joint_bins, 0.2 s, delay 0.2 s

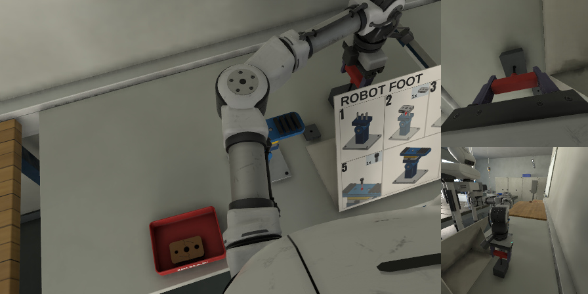R joints 25 96 92 69 -97 -90 15, 557 -544 103, -1 0 -100, -95 32 1, 75. Torso joints 605. Base. Camera 246 33 785, 45 -23 -86, -57 -82 -8

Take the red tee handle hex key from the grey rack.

129 135 123 125 125 120 129 152 128 128 128 128
